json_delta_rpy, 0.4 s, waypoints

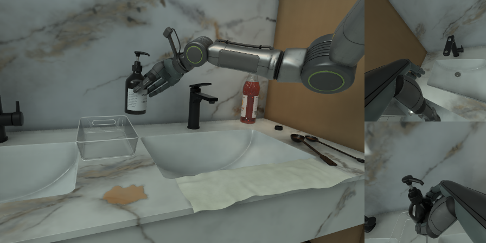R 722 -617 996, 67 40 -62, 51 -86 0, 65, tips 17 15 148, 25 98 149, 4 98 149, -15 91 144, -33 94 130. L 707 -61 1214, 0 0 -100, -100 0 0, 114, tips 18 13 147, 25 -124 148, 5 -124 149, -15 -125 145, -33 -123 122. Camera 259 51 1085, 39 -89 -25, -91 -41 4

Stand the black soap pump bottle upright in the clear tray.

{"right": {"position": {"x": 44.1, "y": 102.3, "z": -1.6}, "rotation": {"roll": 0.4, "pitch": -0.3, "yaw": 31.4}, "grip": 0.44, "thumb": {"thumb_x": 2.0, "thumb_y": 33.0, "thumb_z": -6.0}, "index": {"index_x": 0.0, "index_y": -19.0, "index_z": -2.0}, "middle": {"middle_x": 0.9, "middle_y": -11.9, "middle_z": -2.0}, "ring": {"ring_x": 0.3, "ring_y": -3.0, "ring_z": -0.4}, "little": {"little_x": 0.1, "little_y": -0.1, "little_z": 0.0}}, "left": {"position": {"x": -0.3, "y": 0.2, "z": 0.2}, "rotation": {"roll": -0.1, "pitch": -0.1, "yaw": 0.0}}}
